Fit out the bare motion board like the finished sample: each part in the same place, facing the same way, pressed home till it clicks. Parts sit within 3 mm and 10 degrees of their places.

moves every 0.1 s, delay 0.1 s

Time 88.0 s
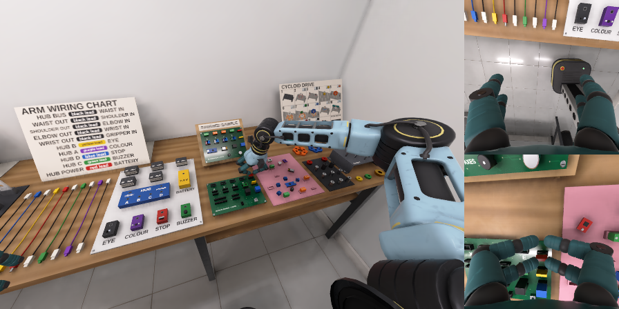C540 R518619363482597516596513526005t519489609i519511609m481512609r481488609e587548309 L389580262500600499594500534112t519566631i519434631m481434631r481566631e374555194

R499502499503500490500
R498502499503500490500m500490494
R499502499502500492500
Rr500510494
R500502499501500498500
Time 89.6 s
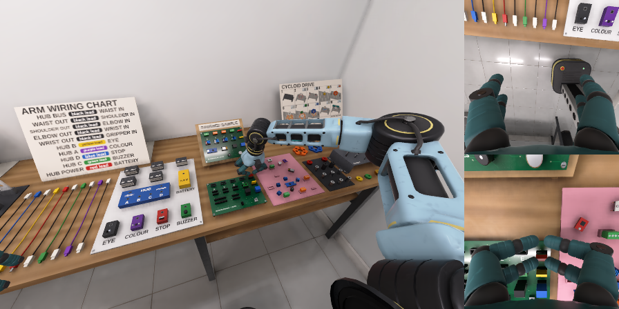C540 R518619363494598519596501527005t519489609i519511609m481512610r481488610e583547311 L389580262500600499594500534112t519566631i519434631m481434631r481566631e374555194

Rm500488491
R501503499r500513491
hold
hold
R501504499m500487490r500513490
R501506500
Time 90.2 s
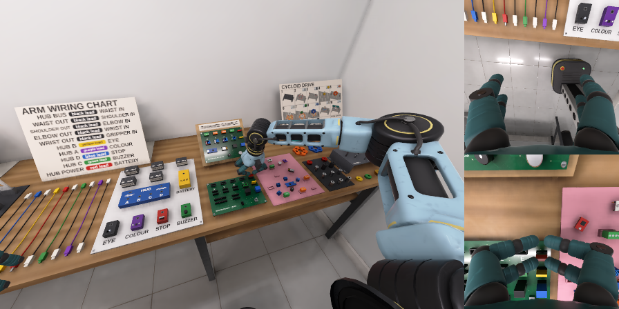C540 R518619363494598519596501527005t519489609i519511609m481512610r481488610e583547311 L389580263500600500594500534112t519566631i519434631m481434631r481566631e374555194

R501508500r500514490
R501510500
R501511500m500487490r500514489
R501512500
hold
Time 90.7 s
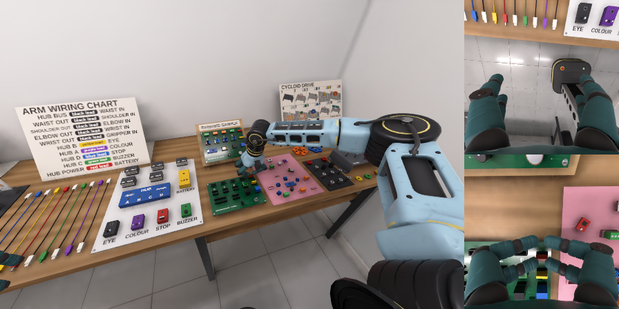C540 R518621363494598519596501527005t519489609i519511609m481512609r481488609e583547312 L389580263500600500594500534112t519566631i519434631m481434631r481566631e374555195

Rm500486491r500514490
R501504499r500515490e499497500
R502501499m500485491
R502500499
hold
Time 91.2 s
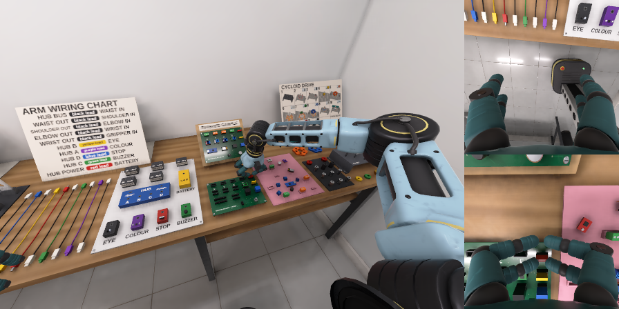C540 R518621363494598519596501527005t519489609i519511609m481513609r481488609e583547312 L389580263500600499594500534112t519566631i519434631m481434631r481566631e374555194

Rm500484491
R501501499r500516490
Rr500516489
hold
Rt500494500i500506500m500490490r500511489
Rt500490500i500510500m500495491r500506490
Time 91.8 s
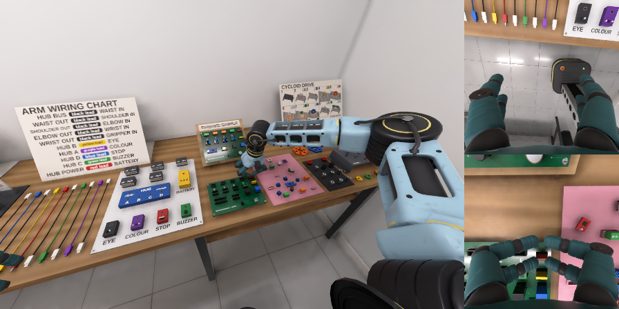C540 R518620363494598519596501527010t519487609i519513609m481512610r481488610e583546311 L389580263500600499594500534112t519566631i519434631m481434631r481566631e374555194

Rm500496491r500505490
Rm500498493r500503492
Rm500499495r500502494
Rm500500497r500501496
R501498499m500501498r500499498
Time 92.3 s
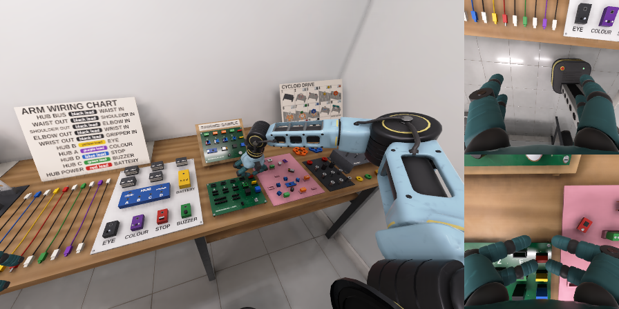C540 R518621362494598519596501527025t519479609i519520609m481512603r481489603e583546311 L389580262500600499594500534112t519566631i519434631m481434631r481566631e374555194

R501495499m500506504r500493505
R501490500m500508506r500492506
R501482500r500493506
R501477499
R500476499
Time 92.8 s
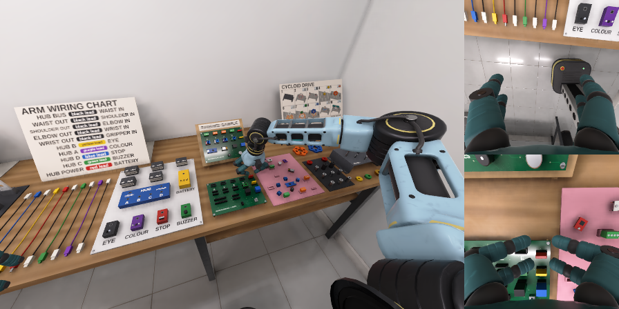C540 R518616362494598519596501527025t519479609i519521609m481520609r481481608e584545311 L389580262500600499594500534112t519566631i519434631m481434631r481566631e374555194

R500480499
R500487499
hold
hold
hold
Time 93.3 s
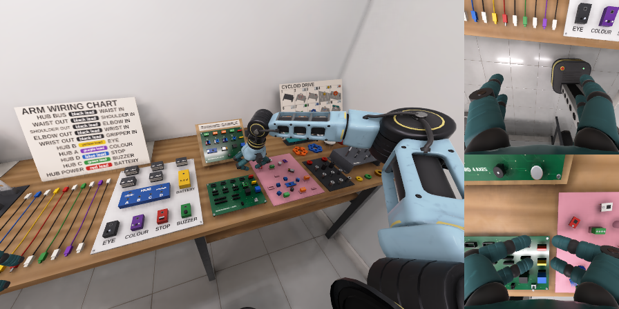C540 R518611362494598519596501527025t519479609i519521609m481520609r481480609e584544310 L389580262500600499594500534112t519566631i519434631m481434631r481566631e374555194

hold
Rt500499503i500502503m500502503r500498503
Rt500489513i500511513m500512513r500488513
Rt500474520i500528521m500528521r500472521
Rt500464518i500539519m500539519r500461519
Rt500466509i500535511m500535511r500465511
Rt500479503i500520504m500520504r500479504
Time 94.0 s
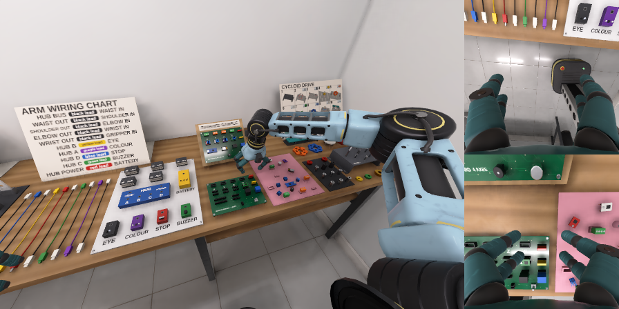C540 R518611362494598519596501527095t519444631i519555631m481555631r481445631e584544310 L389580262500600499594500534112t519566631i519434631m481434631r481566631e374555194

Rt500490500i500511500m500511500r500489500
hold
hold
R505493503504503501500t500512500i500488500m500488500r500511500
R509487507508507502500i500488500m500488500
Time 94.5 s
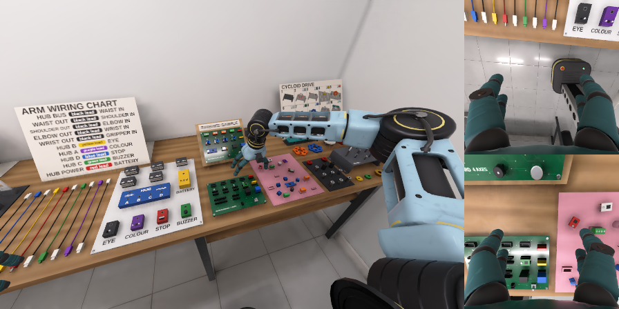C540 R518611363494598520597501526112t519436631i519564631m481564631r481436632e584544310 L389580262500600499594500534112t519566631i519434631m481434631r481566631e374555194

R516486514515513503500t500511500i500489500m500489500r500511500
R522489520522518503500t500510499i500490499m500490499r500510499
R525493523527522503500t500511500i500489500m500489500r500510500
R525496523529523502500t500511500i500489500m500489500r500510500
R524500522529524500500t500512500i500488500m500489500r500511500
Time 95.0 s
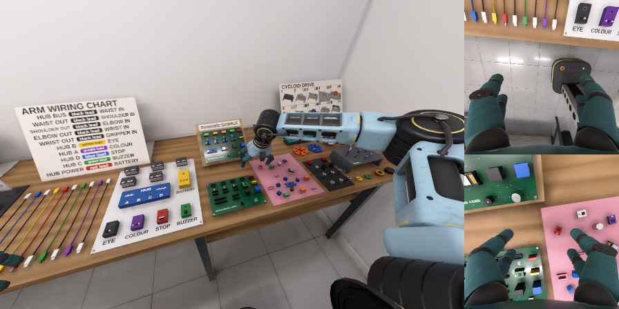C540 R525607370498590544600499506078t519454631i519548631m481548631r481452631e591544306 L389580262500600499594500534112t519566631i519434631m481434631r481566631e374555194

R522504521528522499500t500512500i500489500m500489500r500511500
R515512514523518498500t500512500i500489500m500489500r500511500e491504507
R508518507517513498500t500512500i500488500m500489500r500511500
R503516502511507499500t500512500i500488500m500488500r500511500
Rt500512500i500488500m500488500r500512500
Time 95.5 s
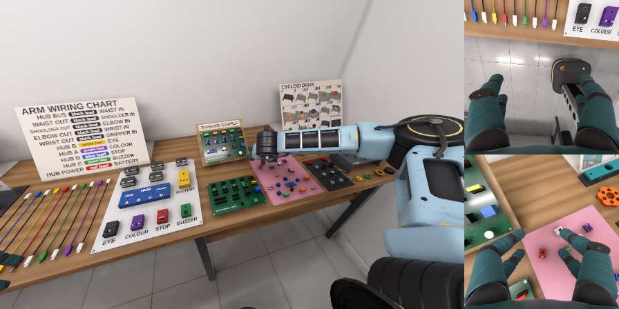C540 R532611377514572568598500480045t519471631i519532631m481533631r481466632e589546307 L389580262500600499594500534112t519566631i519434631m481434631r481566631e374555194

R501504499t500506500i500488500m500488500r500513500
Rt500504500i500494500m500494500r500506500
Rt500502500i500495500m500495500r500506500
Rt500506499i500493498m500493498r500507498
Rt500502499i500498499m500497499r500503499
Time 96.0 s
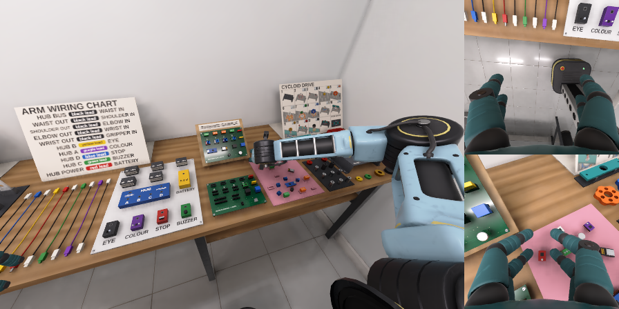C540 R532612377515569570598501478023t519481631i519520631m481521631r481479632e589547308 L389580262500600499594500534112t519566631i519434631m481434631r481566631e374555194

Rt500499500m500499500
Rt500498500
Ri500501501
hold
R501500499
R501505499500501500500
R501511498
R501515498
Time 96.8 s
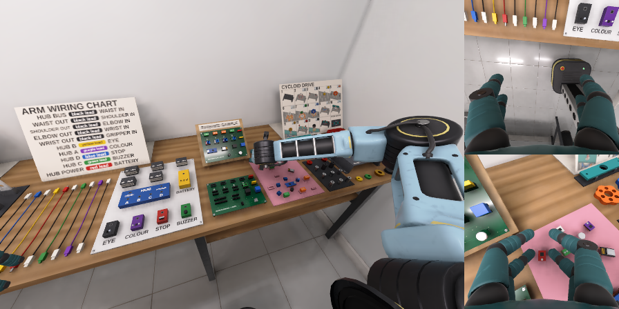C540 R533614377516569570597501477021t519482631i519519631m481519631r481481631e588547308 L389580262500600499594500534112t519566631i519434631m481434631r481566631e374555194

R501517498
R500515498
R500511499
R500507499
hold
